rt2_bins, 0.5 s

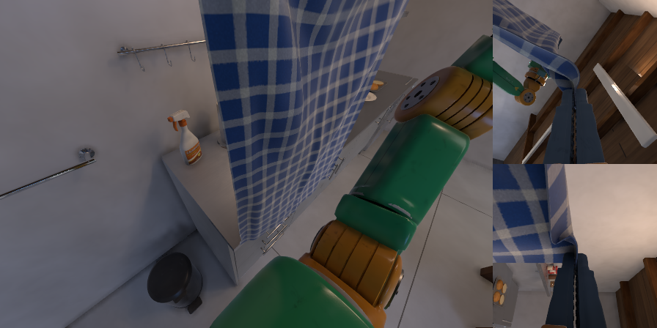R 218 -546 1611, 79 -61 5, -6 0 100, 2. L 241 -129 1601, -3 -98 19, 65 13 75, 2. Head -42 45. Camera 112 -57 1503, 52 -47 -71, -67 -74 0

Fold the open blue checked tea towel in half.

0 127 129 128 128 128 128 247 128 128 128 128 128 128 246 128 128
